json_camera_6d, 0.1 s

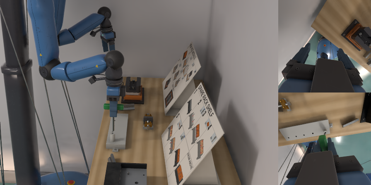R -103 80 1506, -4 91 40, -2 40 -91, 22. L -170 -230 2120, 8 89 45, 44 38 -81, 94. Base. Camera 1700, 4 -91 -40
{"right": {"position": [-0.103, 0.080, 1.506], "rotation": [0.999, 0.043, 0.001, -0.016, 0.404, -0.915], "gripper": 0.022}, "left": {"position": [-0.170, -0.230, 2.120], "rotation": [0.892, -0.267, 0.365, 0.445, 0.376, -0.813], "gripper": 0.094}, "base": [0.000, 0.000, 0.000]}

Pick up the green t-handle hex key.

{"right": {"position": [-0.080, 0.067, 1.526], "rotation": [0.999, 0.043, 0.002, -0.015, 0.405, -0.914], "gripper": 0.000}, "left": {"position": [-0.170, -0.230, 2.121], "rotation": [0.892, -0.267, 0.365, 0.445, 0.376, -0.813], "gripper": 0.094}, "base": [0.000, 0.000, 0.000]}
